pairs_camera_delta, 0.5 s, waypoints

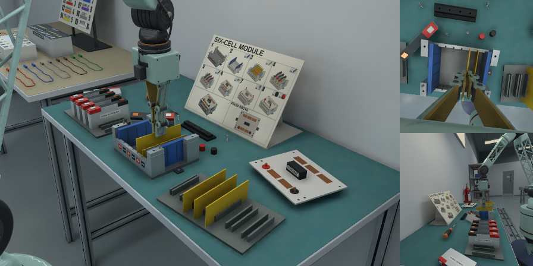R -121 -13 1242, 0 89 46, 63 36 -69, 2. Camera 668, 0 -89 -46

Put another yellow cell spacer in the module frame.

position x=+1 y=+10 z=+5 rotation rx=+0.4 ry=+0.1 rz=+0.2 grip=-2
